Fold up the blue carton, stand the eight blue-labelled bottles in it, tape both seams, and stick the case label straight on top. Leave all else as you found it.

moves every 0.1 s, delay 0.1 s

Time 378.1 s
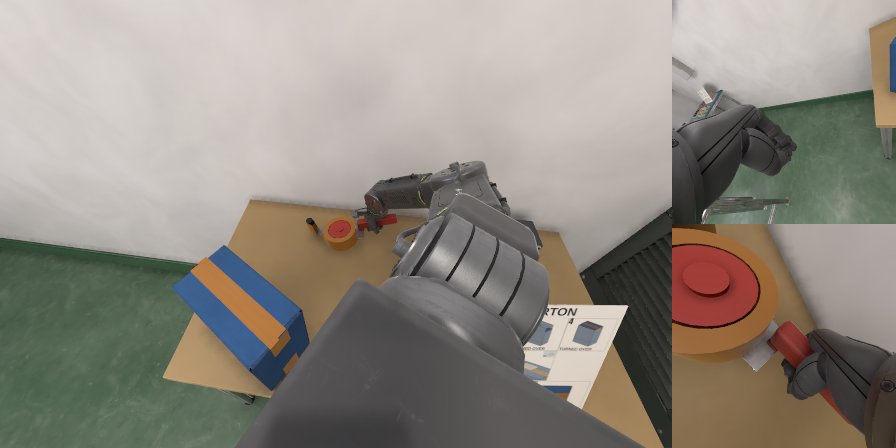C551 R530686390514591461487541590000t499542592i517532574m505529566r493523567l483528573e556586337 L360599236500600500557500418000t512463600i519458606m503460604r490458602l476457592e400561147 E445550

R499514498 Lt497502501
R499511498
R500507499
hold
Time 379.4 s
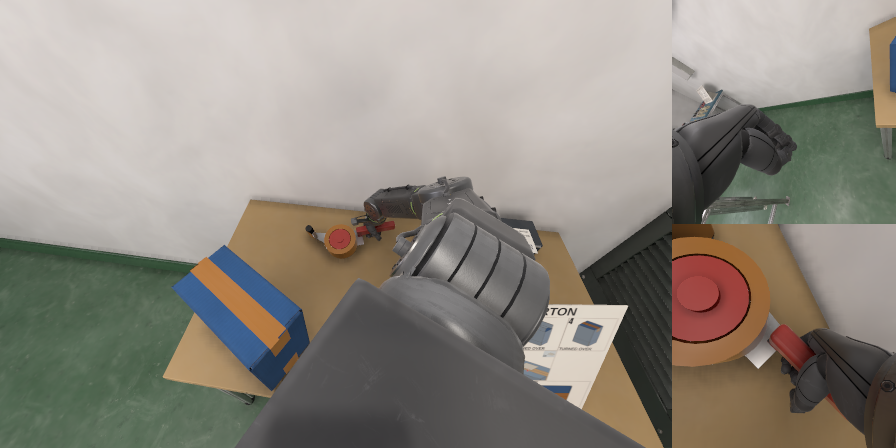C551 R530692390514591462486540590001t486521592i518539583m505532576r492528578l481538582e551593336 L360599236500600500557500418000t512462600i520458606m503460604r490458602l476457592e400561147 E445550

Rt500491504i499510507m500508510r500509509l501512505
Rt502499504i499511506m500509509r501510509l502512503
Rt502504503i500511506m500510509r500511508l501513502
Ri500508504m500511508r499512507l501513501 Li499502499
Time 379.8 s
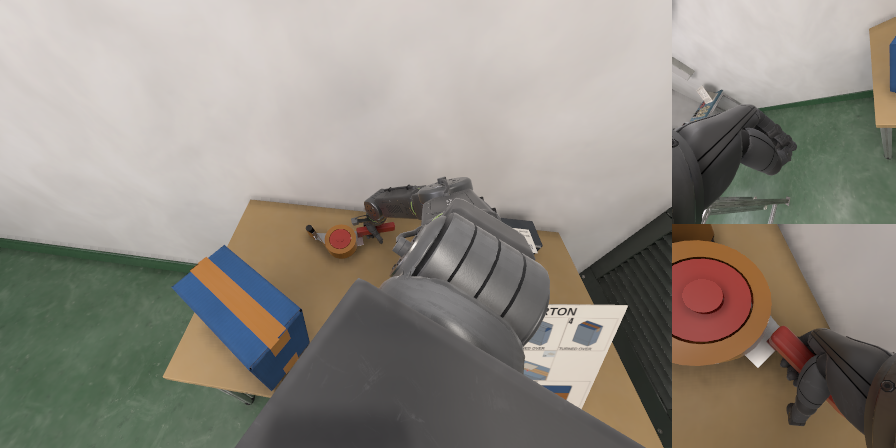C551 R530693390513591461486540590023t485511596i517553593m504541589r492540590l482553588e551593336 L360599236500600500557500418000t512462600i520458606m503460604r490458602l476457592e400561147 E445550

Ri501505503m499512507r499513506l500508501
Ri501504503m500512506r499513505l499500502
Rt500499500i500502503m500513505r499514504l499497502
Ri500502502m500513504r499513503
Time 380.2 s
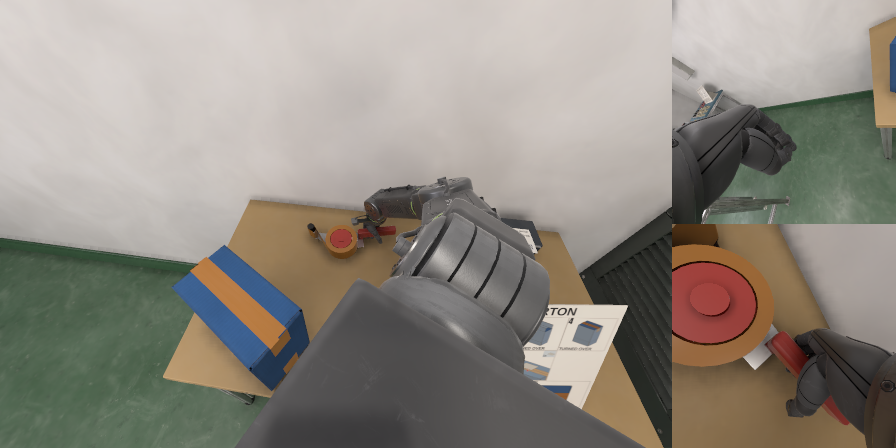C551 R530693390513591461486540590032t486514598i518561598m504557598r490557598l480562590e551593336 L360599236500600500557500418000t512462600i519458605m503460604r490458602l476457592e400561147 E445550

Ri500502502m500510503r499510502l500498502 Lt497512502i500499500
Ri500502502m500507503r500507502l500501501 Lt497509502
Ri500502502m500504503r500505502l500501501 Lt497509502m500498501
Ri500502502m499504502r500504502l499504501 Lt499504501
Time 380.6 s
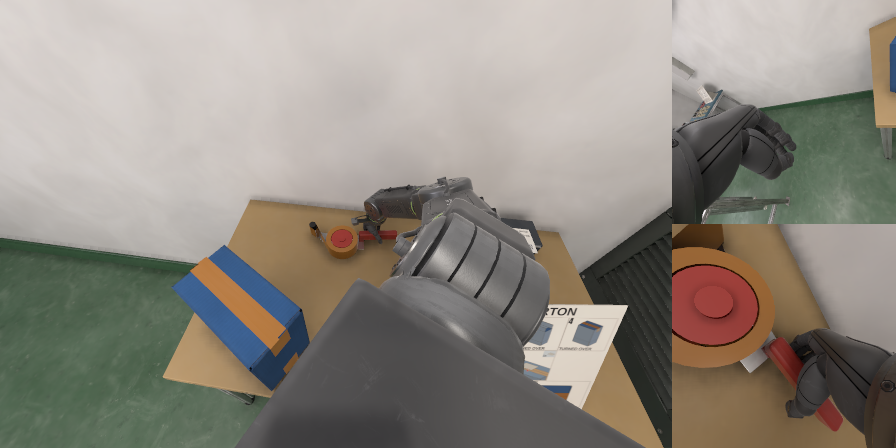C551 R530693390513591461486540590041t486513598i518564601m504569603r490570601l480561592e551593336 L360599236500600500557500418000t509471602i519458605m503459605r490458602l476457592e400561147 E445550

R499498500i500502502m499503502l499505501 Lt501502501i499500500
Ri501503502m500502501l499506500
Ri501504502l499506499 Lt502497499i499503499m500502499
R500499499i501505501l499506499 Lt503483494i499510496m500505497
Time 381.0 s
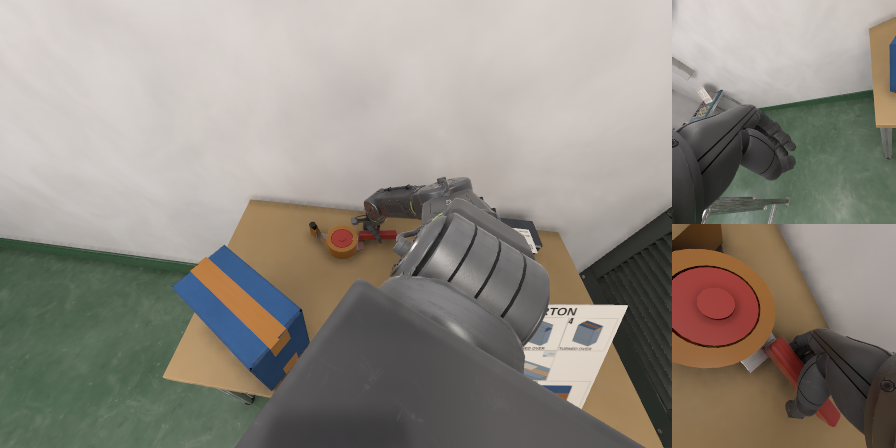C551 R529692391513591461486540590046t486513598i518569604m503573605r490573603l478567593e551593336 L360599236500600500557500418002t510473603i518457605m503459605r490458602l476457592e400561147 E445550

Ri500506501 Lt505471486i498516492m501509495
Ri499506500 Lt505473485i498515491m501508495
R501498499t515496505i499499501r500500499l499503500 Lt504483492i498511495m501505497
R501491499t526492507i499498501m500501500r500501499l500504499 Lt502493497i500506498m501503498
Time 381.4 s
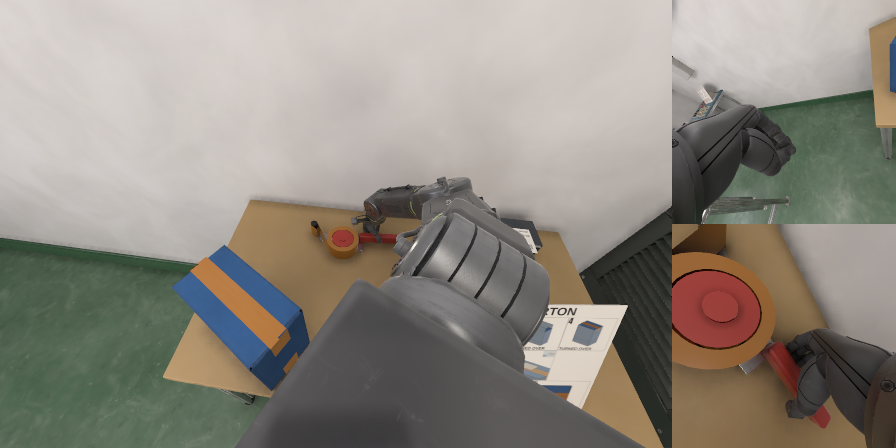C551 R529692391513591462486540590049t487512598i518577605m504573605r490573603l477572592e551593336 L360599236500600500557500418000t511462599i517463603m503460604r490458602l476457592e400561147 E445550

R501483499 Lt501500500i501502500m501501499
R501475499t513497502r500501500l500501500 Lt500507503i500497501m501499501
R500469498e515470509 Lt500506502i499497501
R500460499
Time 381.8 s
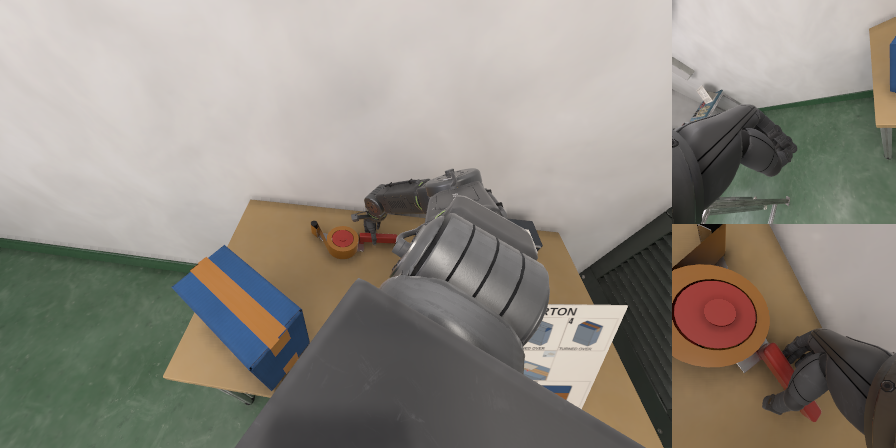C551 R529687391513592462486540591056t512505604i517574606m504574605r490574602l477576591e554589337 L360599236500600500557500418000t511466601i519460605m503459605r490458602l476457592e400561147 E445550

R501454499 Lm500501499
R501452499 Lt502489495i499507497m500504497
R501457498 Lt504476488i498514493m501507496
R500470498 Lt505471484i497517491m501508495
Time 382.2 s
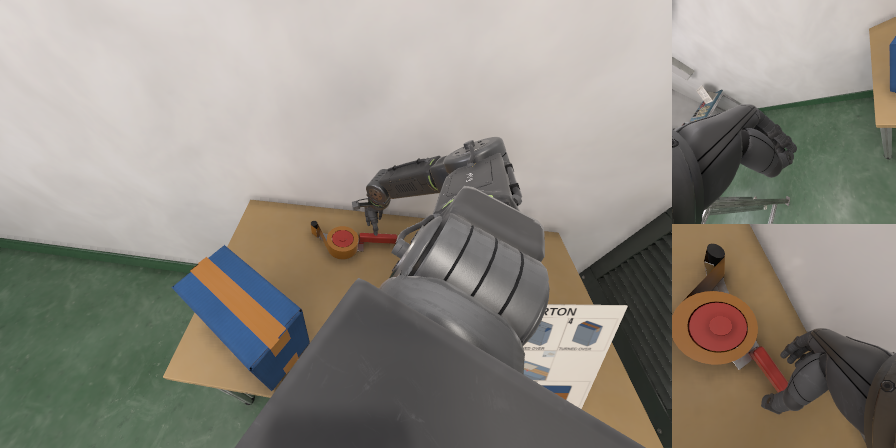C551 R529673391513592462486539591056t513505604i517574606m504574605r490574602l477576592e560576340 L360599236500600500557500418000t511465601i519461604m503460604r490458602l476457592e400561147 E445550

Lt503481491i499512494m501506497
R500494499 Lt502490495i501507497m500505498
Lt502499499i502501500m499503499
Lt501507502i501496502m498501500
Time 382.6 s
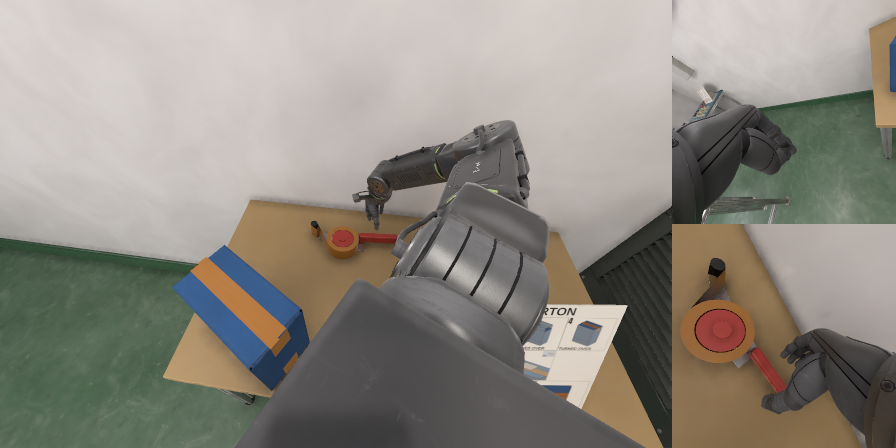C551 R529668390513591462486540591056t513505604i517574606m504574605r490574602l477576592e562569341 L360599236500600500557500418000t511462600i520463604m505458605r490458602l476457592e400561147 E445550

Lm499500500
Lt500505501 B497498496
B488493484
Lt501496498i500502499m500502498 B474486467
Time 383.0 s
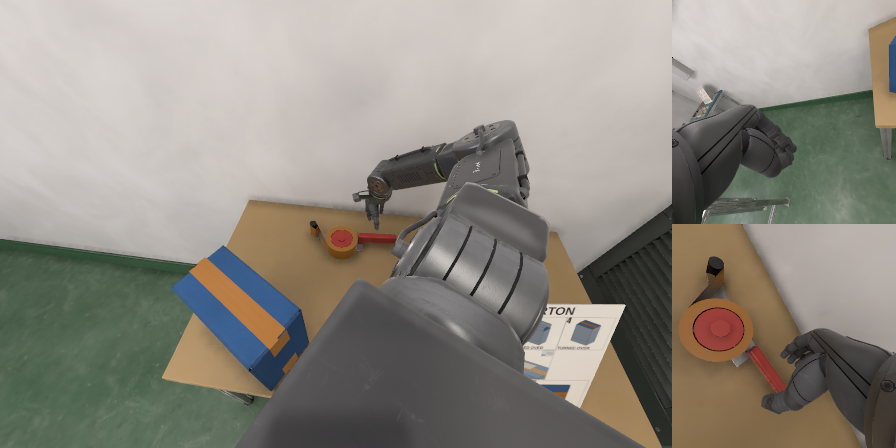C551 R530667391513591462486540591056t513505604i517574606m504574605r490574602l477576592e562569341 L360600236500600500557500418000t510468602i518460605m503459605r490458602l476457592e401561146 E445550

Lt503481492i499509496m501506497 B462479451
Lt505471484i498515492m501509495 B453475439
Lt504479490i498509496m501506497 B448473433
R501500499500500500500 Lt502490495i499502499m500505497 B448473433
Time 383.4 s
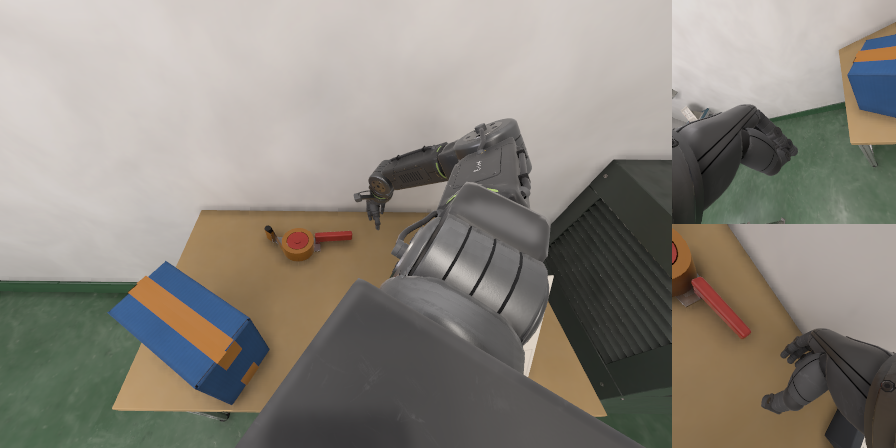C551 R530668390513591462486540591056t513505604i517574606m504574605r490574602l477576592e557568342 L361599235500600500557500418000t511462600i518465603m505458605r490458602l476457592e400560143 E445550

Lt502499499i502499500m499503498 B453475439
Lt502507502i503494502m499501499 B461479449
Lt501507502m499501500 B472485464
R497498499 B486492481
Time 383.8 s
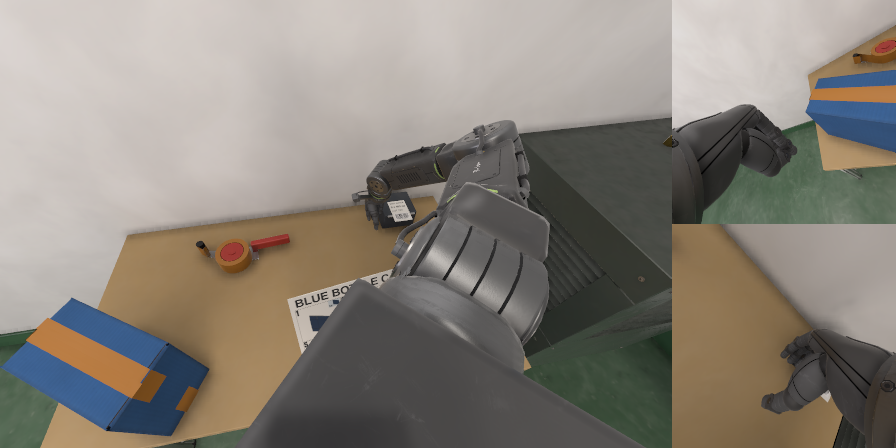C551 R528668390513591462485540590056t513505604i517574606m504574605r490574602l477576592e557569341 L359599236500600500557500418000t510465600i518464603m503458605r490458602l476457592e398561145 E445550

Lt501504501 B494494490
B492487484
Lt501500500i501497501m500501499 B484475471
Lt502485494i500505498m501505497 B476464458
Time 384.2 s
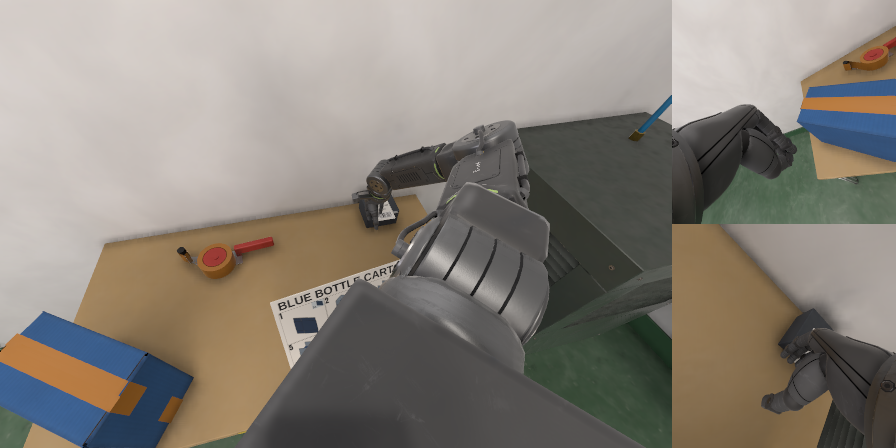C550 R531667391514591462486540591056t513505604i517574606m504574605r490574602l477576592e563569342 L361601236501600500557500418000t510469601i518462604m503459605r490458602l476457592e403561146 E445550

Lt504474486i499512494m501508495 B470456447
Lt505473484i498512493m501508495 B466451440
Lt503484491i499507496m501507496 B464448438
Lt503493497i503501500m502505498 B465450439
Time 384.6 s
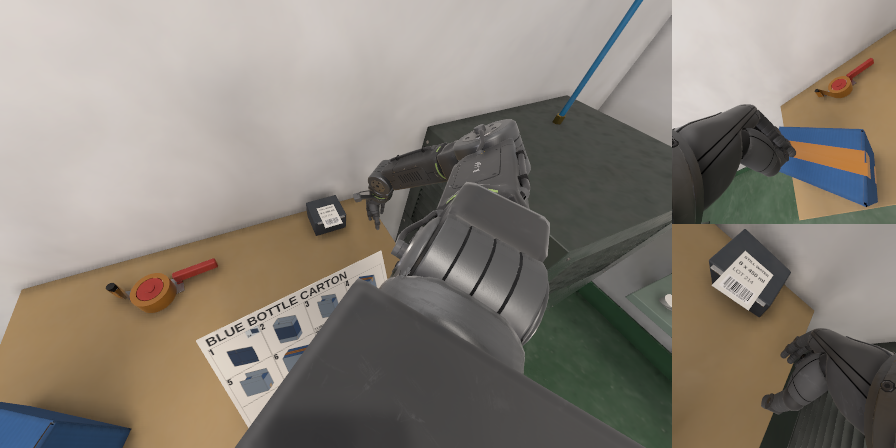C551 R529668390513591461486540590056t513505604i517574606m504574605r490574602l477576592e556569339 L360598236500600500557500418000t509461599i516466602m502458605r490458602l476457592e398560142 E445550

Lt502502501i504496502m502504499 B469454444
Lt501508502i504494502m502502499 B474461452
B480470464
Li501495502 B487482477
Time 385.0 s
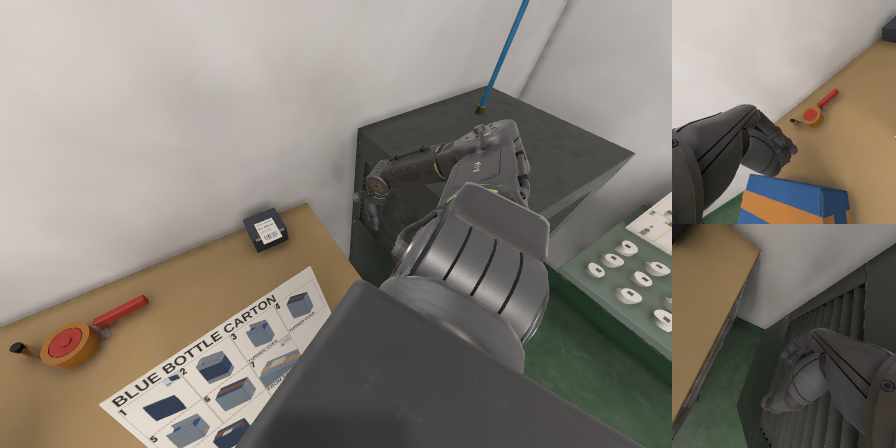C551 R528668390513591461486540590056t513505604i517574606m504574605r490574602l477576592e557569340 L359599235500600500557500418000t509465600i519463604m503459605r490458602l476457592e398561144 E445550

hold
Lt501500501i500498501m500501500
Lt502485495i499508497m500505498
Lt505473487i497516493m501508496
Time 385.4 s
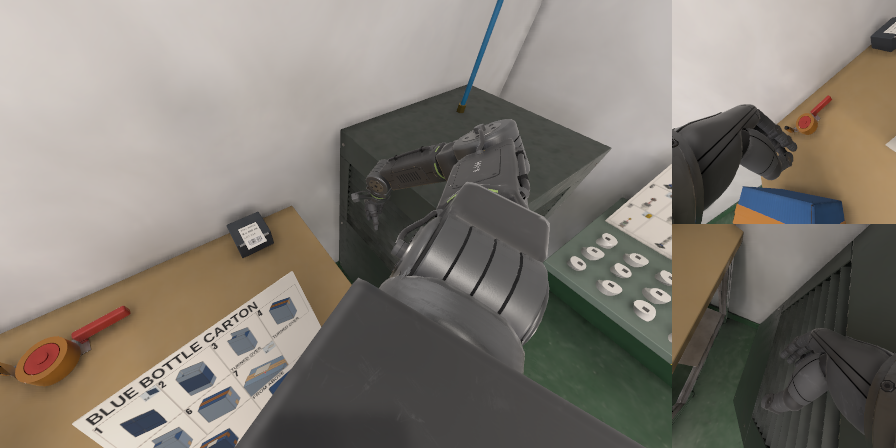C551 R529667390513591462486540591056t513505604i517574606m504574605r490574602l477576592e562569341 L359599235500600500558500418000t510468601i520460605m504459605r490458602l476457592e400561147 E445550

Lt505473485i497515493m501509495
Lt503484492i499507497m500507496
Lt502492496i502502499m498506497
Lt503501500i504497501m499503498
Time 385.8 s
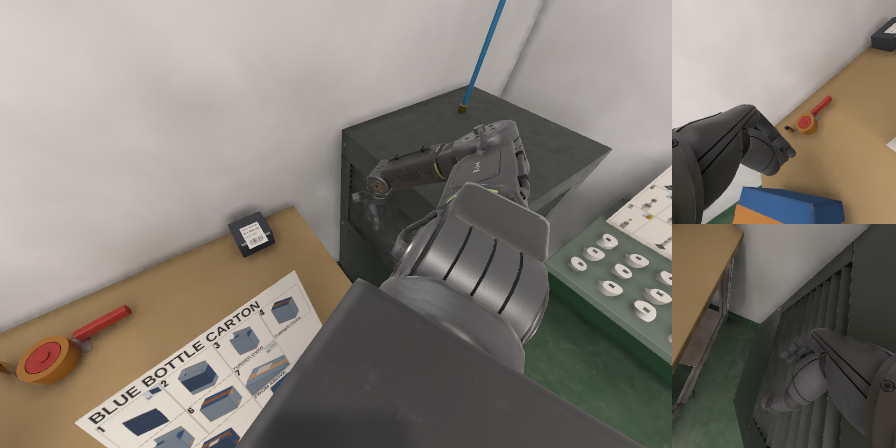C551 R529668390513591462486540590056t513505604i517574606m504574605r490574602l477576592e562569340 L360599236500600500557500418000t508462599i515466602m504458606r490458602l476457592e400561146 E445550

Lt502507502i504494502m499501499
Li501494503
hold
Lt500501500i499500500m501501499
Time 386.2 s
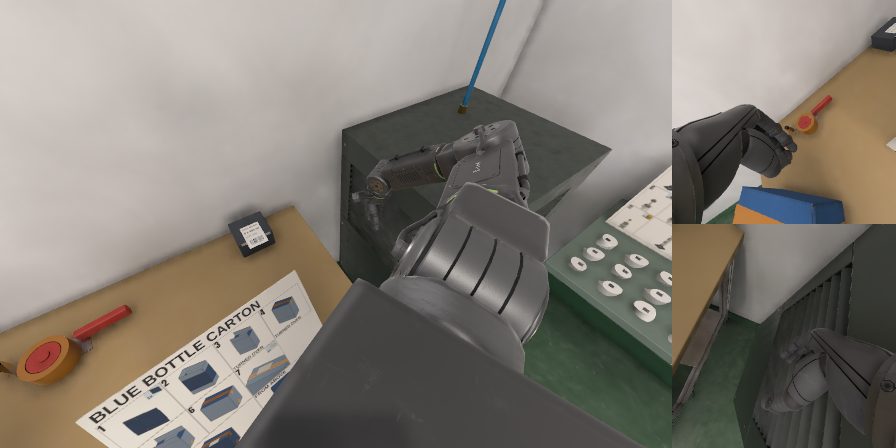C551 R529667391513591462486540591056t513505604i517574606m504574605r490574602l477576592e562569341 L360599236500600500557500418000t510467601i520460605m503458605r490458602l476457592e400561147 E445550

Lt502486495i498509497m501505498
R500500499 L501500499t504474487i497515493m501508496
R500505499e500506500 L500505499t505473485i497515492m501509495e499506501
R500512499e500514500 L500513499t503483492i498508496m500508496e499514501
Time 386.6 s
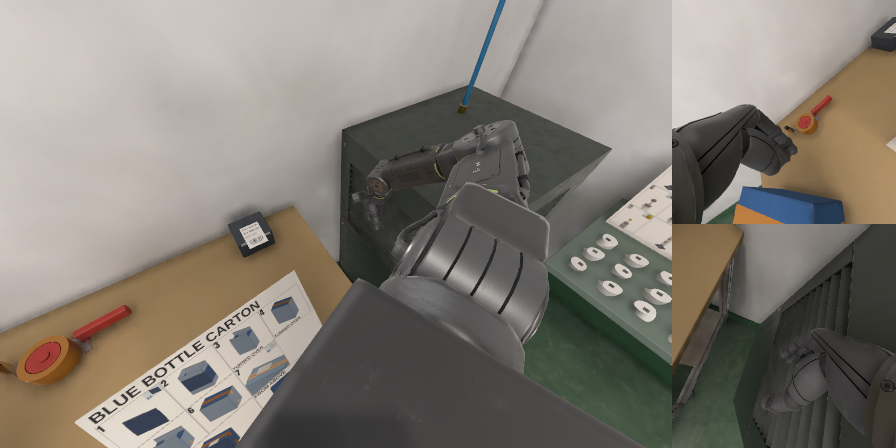C551 R529668391513591462486540590056t513505604i517574606m504574605r490574602l477576592e562569341 L360599236500600500557500418000t510462600i518464603m504458606r490458602l476457592e400561147 E445550

R501522499e500523500 L500522499t503492497i501503499m501506497e500523501
R501529499e499530499 L501530499t502501500i503498501m502503498e500528500
R501532499e498533499 L501533499t501507502i503495502m501502499e500529500
R500530499e498531499 L501530499e500527500
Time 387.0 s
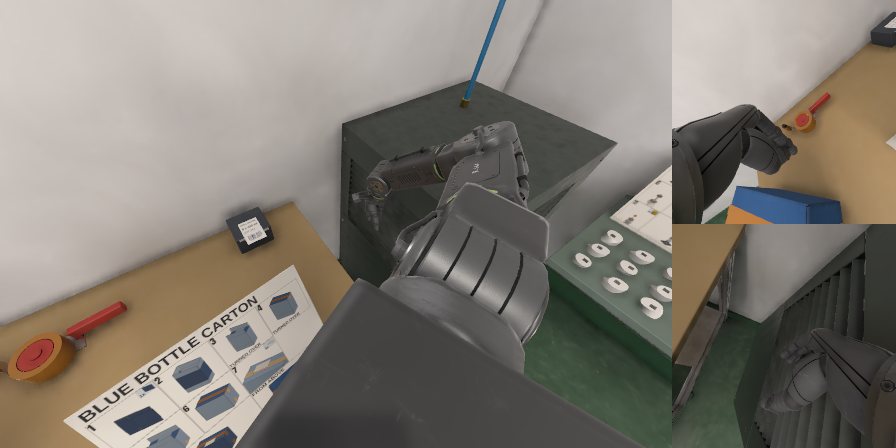C551 R529668391513591462486540590056t513505604i517574606m504574605r490574602l477576592e562568341 L360600236500600500557500418000t510462600i519464603m503458605r490458602l476457592e400560147 E445550

R500525499e499527500 L500525498e500525500
R500523499e500525500 L500524498e500525500
R500523499e500525500 L501524498e500525501
R501523499e500525500 L501524499e499525501
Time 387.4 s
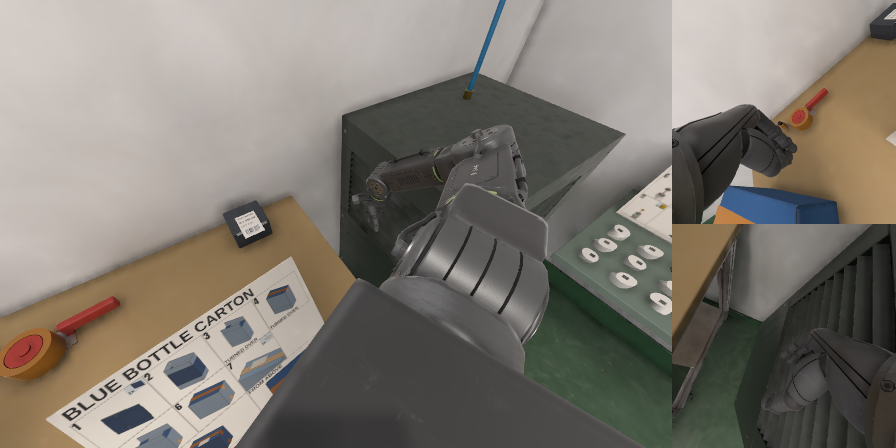C551 R529669390513591462486540590056t513505604i517574606m504574605r490574602l477576592e562570340 L360601236500600500557500418000t510467601i519461604m503459605r490458602l476457592e400560147 E445550

R500521499e500523501 L501521499t501489496i499505498m501504498e499524501
R501515499e501517501 L500515499t503477488i498512494m501508495e499521501
Lt504473485i497514493m501509495
Lt502484492i499509496m500507496
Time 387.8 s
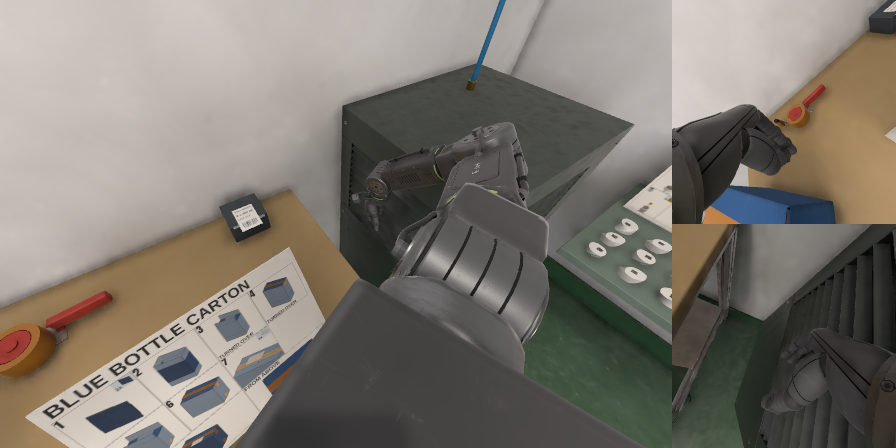C551 R529668390513591462486540591056t513505604i517574606m504574605r490574602l477576592e562569340 L360600236500600500557500418000t509462600i517464603m503458605r490458602l476457592e400560147 E445550

R500500499 Lt502493497i502502499m501505497
Lt501502500i503497501m502503498
Lt501506501i503494502m502502499
Lt500505501
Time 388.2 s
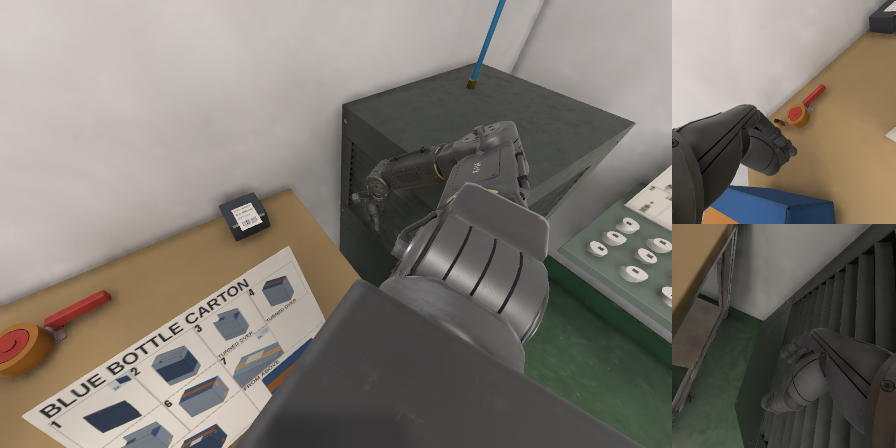C551 R529668391513591462486540591056t513505604i517574606m504574605r490574602l477576592e562569341 L360599236500600500557500418000t509464600i518465603m503458605r490458602l476457592e400561147 E445550

R499499500t500503500m500498500r500498500l500498500 Lm500501500
R489496504505497504500t500508500i500494500m500492500r500492500l500492500 L501500499
R476492510511493509500t500512500i500490500m500488500r500488500l500488500
R459487514519488514500t500512500i500490500m500488500r500488500l500489500 Lm500502499
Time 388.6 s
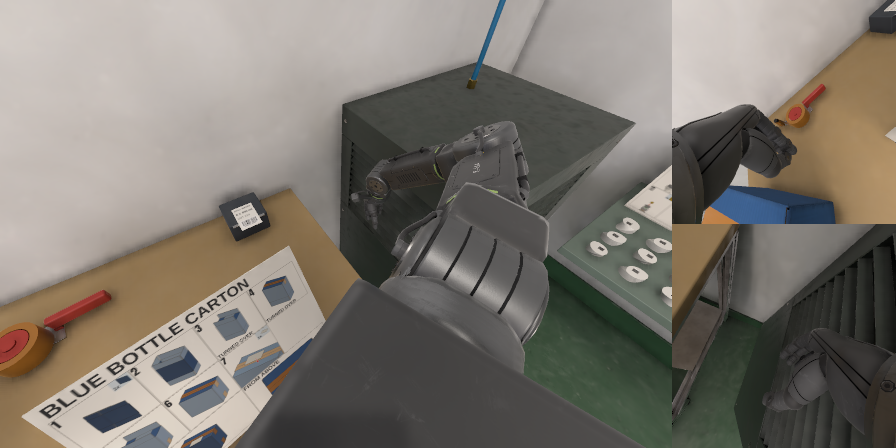C551 R527667391512593464483537591047t513510604i517570606m504569605r490569602l477569592e562570340 L360599236500600500557500418000t508466601i518463603m503458606r490458602l476457592e400561147 E445550

R445483514524485518500t500503500i500490500m500495500r500495500l500496500 Lt501501501i501497501
R434480510528483522500t500503500m500496500r500496500l500497500 Li500497501
R427479504529481524500i500497499m500499500r500498500
R424480496530480525500t501514497i500494498m500496499l500499500
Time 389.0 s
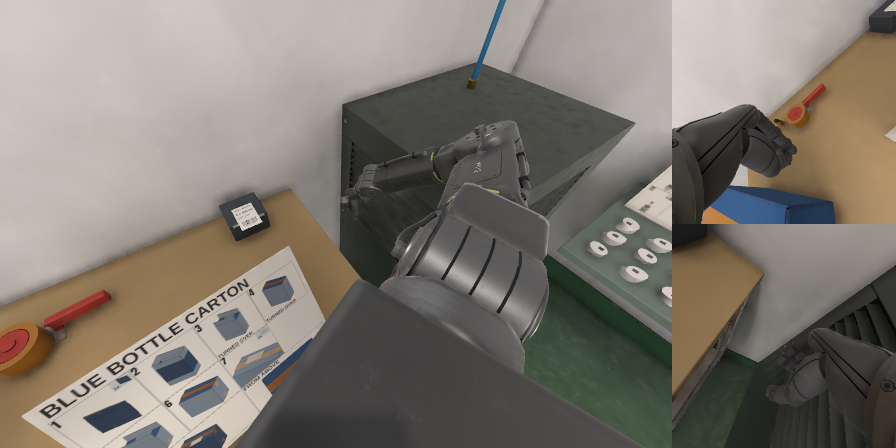C551 R509662398497600491464507593029t513518605i517559606m504560605r490560602l477561592e562569340 L360599236500600500557500418000t509467601i518463604m503459605r490458602l476457592e400561147 E445550

R423481489530479525500t500501500i500499500m499500500
R425481481530480526500t500508498i500495499m500497499
R429481476530481525500t499495501i500502501m500501501 Lt501500501i500498501
R434481469531482525500
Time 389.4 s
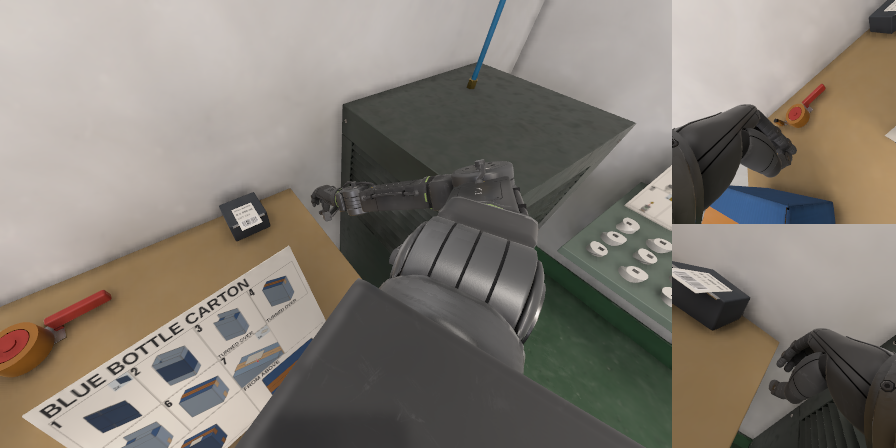C551 R482656395468593519447466577018t513525603i517555605m503557604r490559602l477561592e563583335 L360599236500600500557500418000t509467601i518463604m503459605r490458602l476457592e400561147 E445550

R437481464531482525500
R442484458531483524500 Lt501500500
R447487455529485522500i500501500
R456490457524487519500
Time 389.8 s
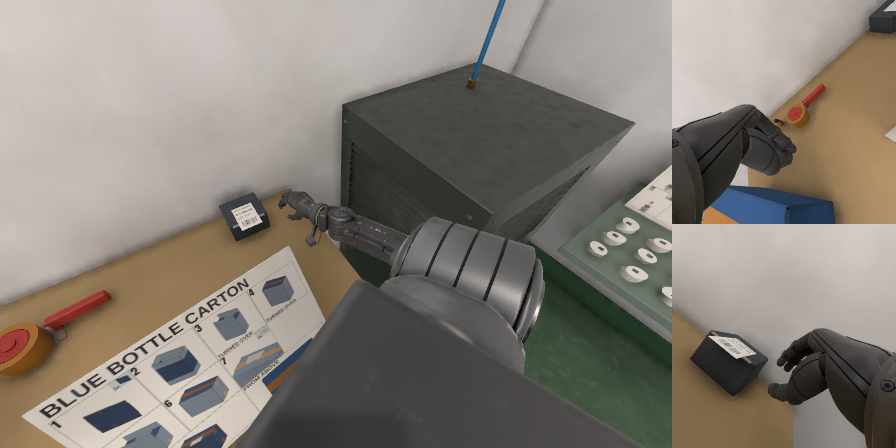C551 R460649384440570538447429547025t512520604i517558606m503559606r490559602l477561592e554614312 L360599236500600500557500418000t509466602i518461604m503459605r490458602l476457592e400561147 E445550

R466492463519490515500
R479494475512493510500
R490497487
hold
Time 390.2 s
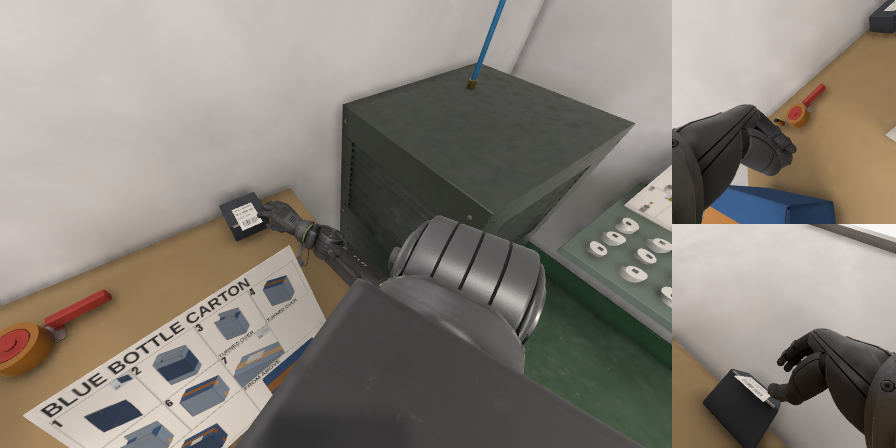C551 R449646373426552543455414526026t512520604i517559606m503559606r490559602l477561592e537627294 L360600236500600500557500418000t509466602i518461605m503459605r490458602l476457592e401561147 E445550

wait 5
R501500500
hold
R501500500
hold
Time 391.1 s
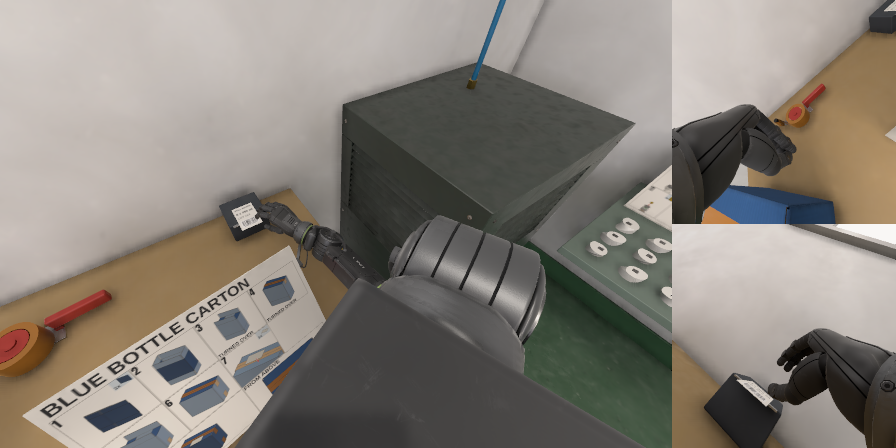C551 R448646373425550543456414525026t512520604i517559606m503559606r490559602l477561592e535628293 L360600236500600500557500418000t509466602i518461605m503459605r490458602l476457592e400561147 E445550

hold
R498512502
R493523505
R489530507500499500500
R485529508
R483521509
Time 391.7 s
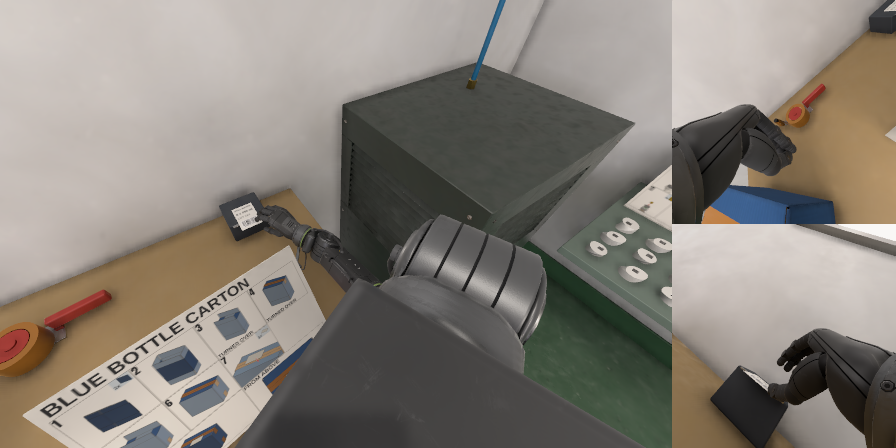C551 R446652374425550542456413525026t512520604i517559606m503559606r490559602l477561592e530628294 L360600236500600500557500418000t509466602i518461605m503459605r490458602l476457592e400561147 E445550

R481511510500500500500
R480504511
R481500511
R486499508
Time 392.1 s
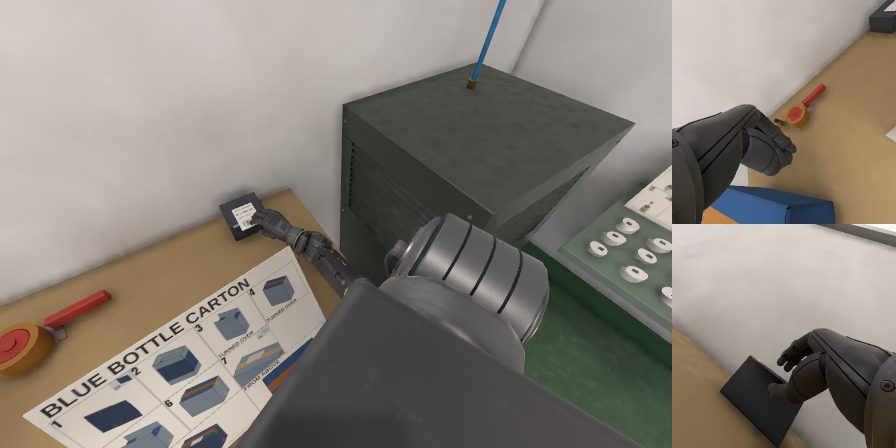C551 R440657377424550542456413524026t512520604i517559606m503559606r490559602l477561592e521627298 L360600236500600500557500418000t509466602i518461605m503459605r490458602l476457592e401561147 E445550

hold
hold
hold
hold
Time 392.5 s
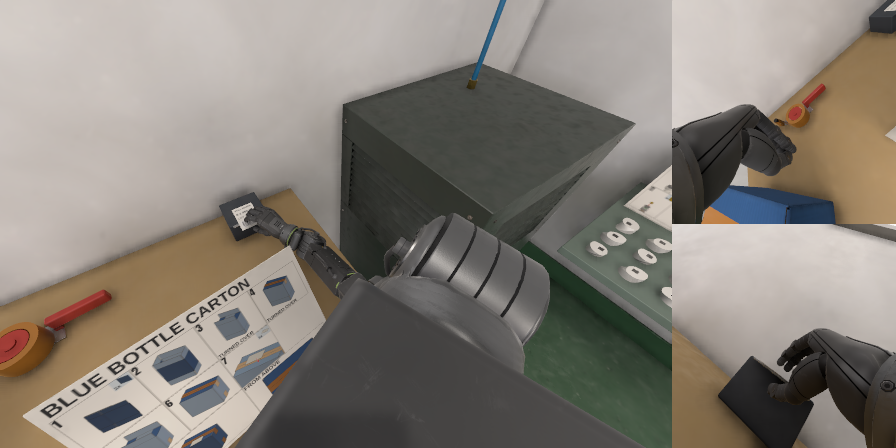C551 R436657379424550542456413524026t512520604i517559606m503559606r490559602l477561592e517626301 L360600236500600500557500418000t509466602i518461605m503459605r490458602l476457592e401561147 E445550

R501500500t500505500i500494500m500494500r500495500l500495500
R500501500
Ri500494500m500494500r500495500l500495500
R501499500t500504500i500494500m500494500r500495500l500494500
Rt500504500i500494500m500494500r500495500l500494500
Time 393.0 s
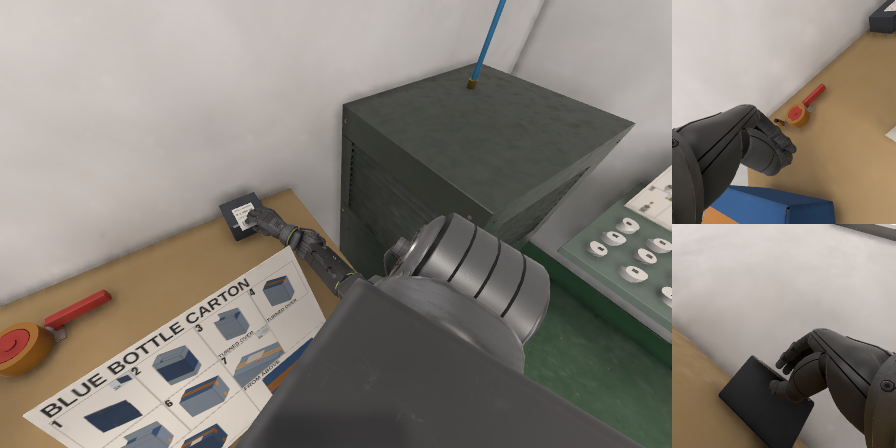C551 R436657380424550542456413524016t512525604i517553606m503553606r490554602l477556592e517626301 L360600236500600500557500418000t509466602i518461605m503459605r490458602l476457592e401561147 E445550

Rt500504500i500494499m500494499r500495500l500494500
Rt500504500i500493499m500494499r500495500l500494500
Rt500504500i500494500m500494500r500495500l500494500
Rt500504500i500501500m500500499r500495500
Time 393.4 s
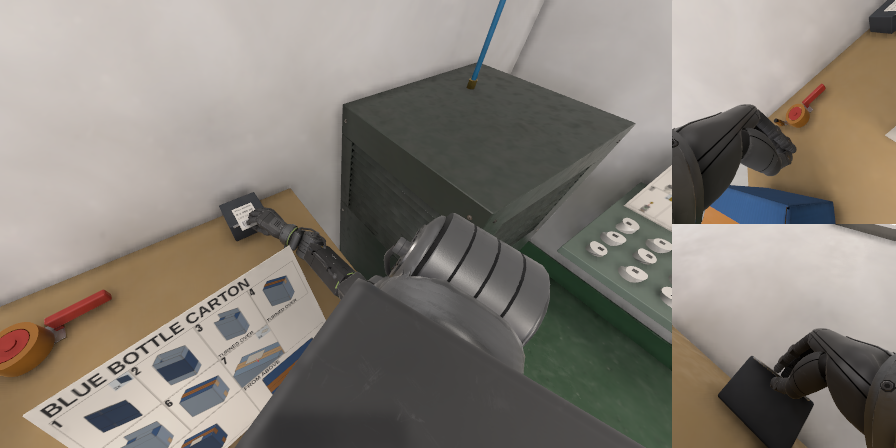C551 R436657380424550542456413524005t512529604i517546605m503547606r490548602l476548592e517626301 L360600236500600500557500418000t509466602i518461605m503459605r490458602l476457592e401561147 E445550

Rt500505500i500501499m500501499r500496500
R501501500t500506500
R501500499t500504499i500495499m500497500l501496500
R502496498t501507497i500492498m500495499r500497499
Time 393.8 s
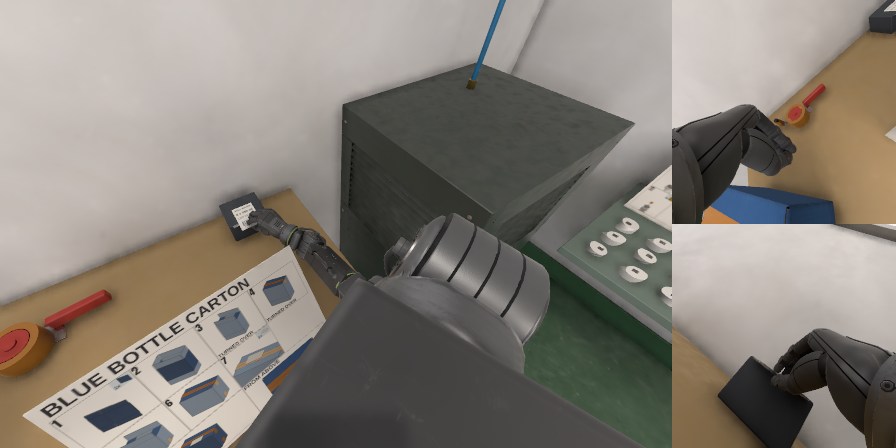C551 R436657380424550542456413524002t512532605i518547605m503547605r489544603l476544592e517626301 L360600236500600500557500418000t509466602i518461605m503459605r490458602l476457592e400561147 E445550

R503491496t501511495i499490497m501494498r501496498
R505486493t502511495
R506481491t502511496l500499500
R508476490i500491497m500497499r499500500
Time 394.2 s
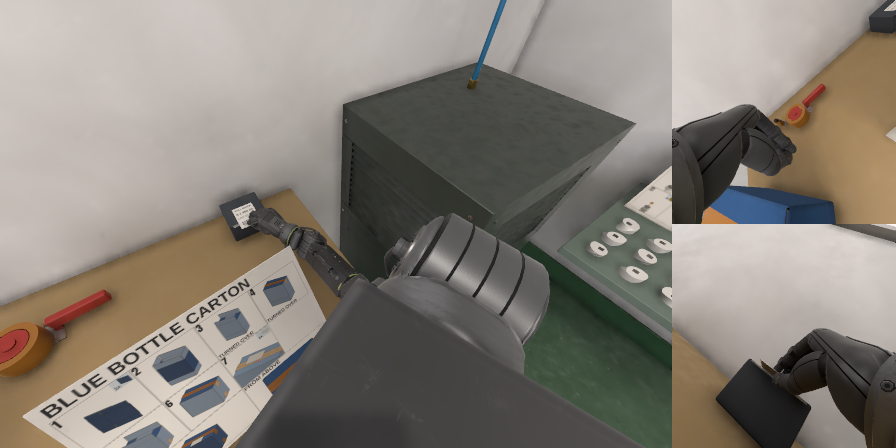C551 R437655379425550542456414524000t512534604i517544606m504544605r490541602l477541592e520626299 L360600236500600500557500418000t509466602i518461605m503459605r490458602l476457592e401561147 E445550

R507472491i500493498r500501500
R506472492t501509497
R505473492
R504481494
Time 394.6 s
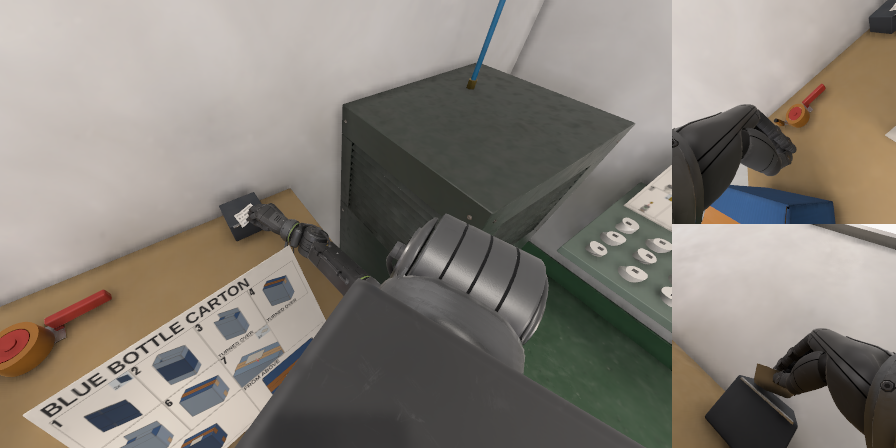C551 R439647376425551542456414525000t513535604i518543606m504544605r490542601l477540592e527627297 L360600236500600500557500418000t509466602i518461605m503459605r490458602l476457592e400561147 E445550

hold
hold
hold
hold
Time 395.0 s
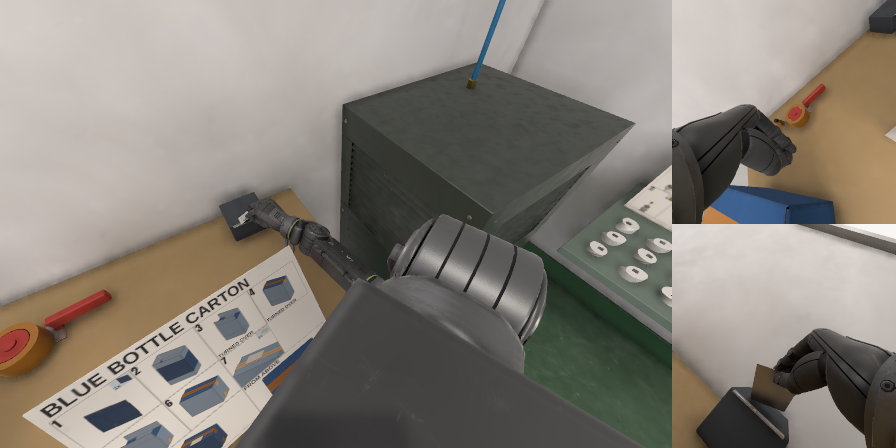C551 R440642374425550542456414524000t512535604i518543606m504544605r490542601l477540592e531627297 L360600236500600500557500418000t509466602i518461605m503459605r490458602l476457592e400561147 E445550

R501486499
R501471499 L503500501500501500500t501501501i500498501m500499500r500498500l500498500
R501456500 L508505507500505500500t500503501i501493502m500495500r500494500l500495500
R501446500 L515512515500511500500t500504502i500494501m500492501r500493500l501494500
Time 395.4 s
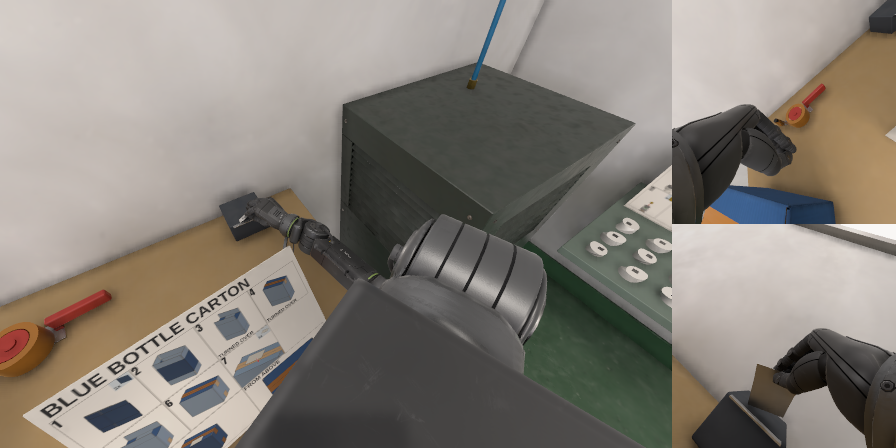C551 R440639374425550542456414524000t512535604i518543606m504544605r490542601l477540592e533627298 L360600236500600500557500418000t509467602i518461605m503458605r490458602l476456592e401561147 E445550

R501435500 L526524528501521500500t501503501i500492501m500493500r500494500l500494500
R501427500 L536533539501529501500i500492501m500496500l500496500
R501426499 L541537544501533501500t502501500i500492500
R501432498e530450556 L540536543501532501500i500494500
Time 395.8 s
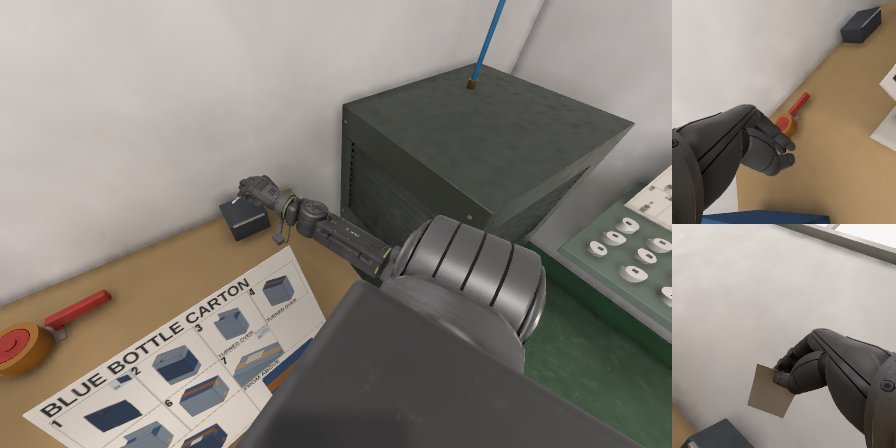C551 R440619375425550542456414524000t512535604i518543606m504544605r490542601l477540592e545619311 L367606244500600500540500408004t510470603i518456606m503451606r490451602l477449592e398564151 E445550

R501444498e521455545 L534530535501526500500t501501501e490517528
R501457498e513463533 L526523527502520500500t501500501i500499500
R501473499e506477519 L516513516501512500500
L508506507t501500500i500500499
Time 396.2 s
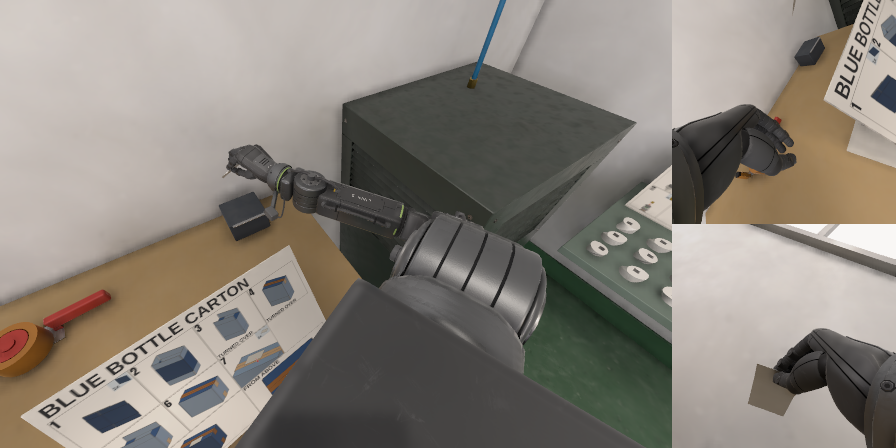C551 R440599374425550542456414525000t512535604i518543606m504544606r490542601l477540592e554603326 L378617256500600501509501400008t511471604i518450606m503450606r490450602l477448592e395570160 E445550

R501495499 Lt501500500
hold
hold
hold
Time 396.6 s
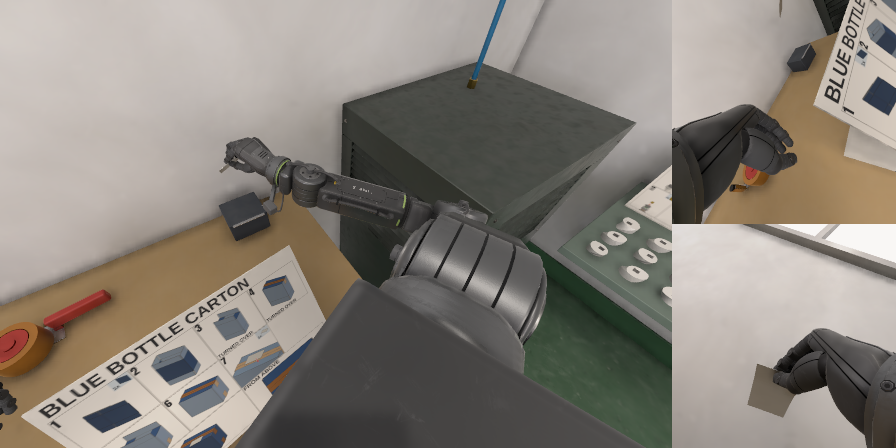C551 R440596374424550542456414524000t512535604i518543606m504544606r490542601l477540592e554600329 L380618258500600501504501400008t512471604i518450605m503450606r490450602l477448592e395571162 E445550

hold
hold
R501498499
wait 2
R500499499t501508497i499492497m500496498r500501500
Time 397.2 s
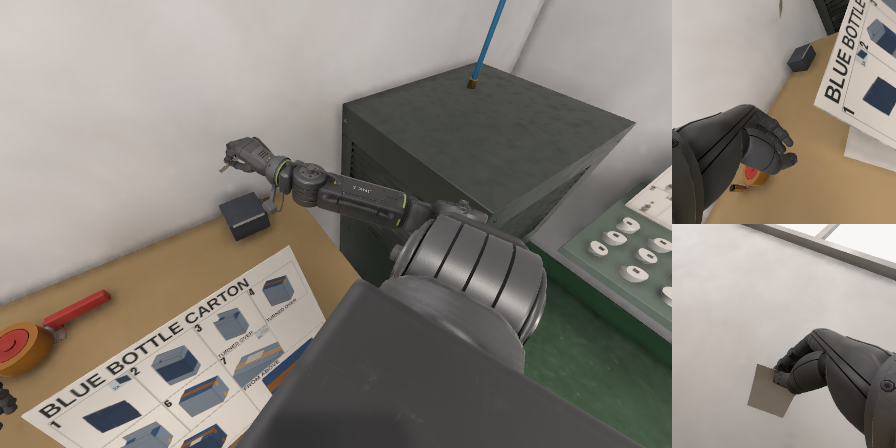C551 R440595374424550542456413524000t512535604i518543606m504544606r490542601l477540592e554600329 L380618258500600502504502400008t513471604i518450605m503450606r490450602l477448592e395571162 E445550

hold
hold
hold
R501497499 L501498499
